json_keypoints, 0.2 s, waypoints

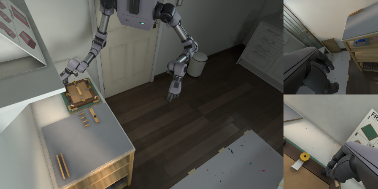R 495 -441 71, 5 -4 -100, 77 -64 7, 0, tips 12 43 124, 21 48 125, 5 44 65, -12 41 57, -27 38 53. L 402 401 202, 1 -1 -100, -100 1 -1, 34, tips 15 -23 124, 23 -71 125, 5 -71 125, -11 -40 66, -27 -38 60. Base. Camera 1301 397 1142, -66 -15 -73, -31 95 8
{"right": {"points": [488.4, -435.5, 190.2, 487.3, -434.5, 69.8, 502.6, -447.3, 71.3], "thumb": [12.4, 42.8, 123.8], "index": [20.5, 48.5, 125.0], "middle": [5.0, 43.7, 65.2], "ring": [-11.6, 41.3, 57.3], "little": [-27.4, 38.5, 52.9]}, "left": {"points": [401.4, 401.7, 321.8, 375.3, 401.0, 201.7, 429.0, 400.7, 202.0], "thumb": [15.2, -22.6, 124.0], "index": [22.7, -71.2, 125.2], "middle": [5.0, -71.3, 125.1], "ring": [-11.3, -40.4, 65.5], "little": [-27.1, -37.9, 59.8]}, "base": [0.0, 0.0, 0.000]}

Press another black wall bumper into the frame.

{"right": {"points": [486.9, -435.0, 199.3, 484.9, -433.8, 78.9, 500.5, -446.8, 80.2], "thumb": [16.4, 50.8, 120.8], "index": [20.5, 40.5, 122.0], "middle": [5.0, 43.7, 66.2], "ring": [-11.6, 41.3, 58.3], "little": [-27.3, 38.5, 54.0]}, "left": {"points": [401.2, 402.0, 322.2, 374.8, 401.3, 202.0, 428.8, 401.0, 202.3], "thumb": [15.1, -22.7, 124.0], "index": [22.7, -71.3, 125.3], "middle": [5.0, -71.1, 124.3], "ring": [-11.4, -40.4, 65.6], "little": [-27.2, -38.1, 59.3]}}
